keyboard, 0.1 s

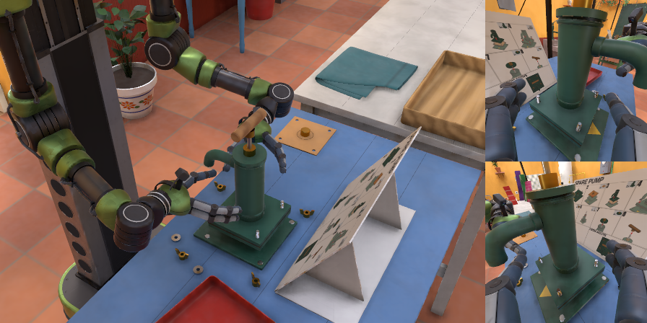R -60 798 836, 87 28 40, 40 5 -91, 121, tips 0 -70 146, 12 68 147, -12 69 147. L 18 819 955, 0 21 -98, -100 1 0, 122, tips 0 71 146, 12 -68 147, -12 -69 147. Base. Camera 1737, -1 64 76, 100 1 0

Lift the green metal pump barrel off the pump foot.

R> d10 r1 w7 q1 x19 thumb 0 3 0 index 0 -4 1 middle 0 -4 0 L> a4 f5 s11 j1 x19 thumb 0 -3 0 index 0 4 0 middle 0 4 0
